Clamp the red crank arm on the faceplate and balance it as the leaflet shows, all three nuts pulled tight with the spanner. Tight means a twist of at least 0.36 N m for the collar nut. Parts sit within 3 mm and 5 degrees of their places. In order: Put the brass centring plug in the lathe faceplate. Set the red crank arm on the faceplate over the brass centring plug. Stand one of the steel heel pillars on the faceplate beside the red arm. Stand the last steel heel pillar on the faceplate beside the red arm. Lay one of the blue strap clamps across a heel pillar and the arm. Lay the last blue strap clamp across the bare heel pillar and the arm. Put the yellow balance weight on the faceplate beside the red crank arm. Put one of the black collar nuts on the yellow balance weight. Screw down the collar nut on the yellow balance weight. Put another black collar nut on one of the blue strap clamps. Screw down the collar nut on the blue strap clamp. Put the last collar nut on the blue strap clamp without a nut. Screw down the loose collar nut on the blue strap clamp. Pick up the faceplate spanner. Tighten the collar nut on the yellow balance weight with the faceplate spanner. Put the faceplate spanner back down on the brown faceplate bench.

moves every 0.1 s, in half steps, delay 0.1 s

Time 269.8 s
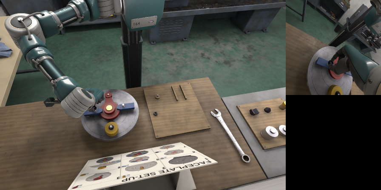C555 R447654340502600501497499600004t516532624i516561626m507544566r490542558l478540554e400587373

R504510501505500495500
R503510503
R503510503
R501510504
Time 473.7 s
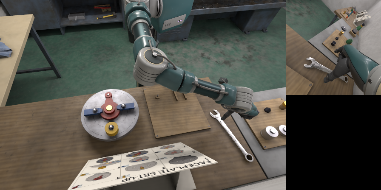C555 R604661338500600500594500535070t515488623i515604624m506543574r490540566l478539559e505595344

done
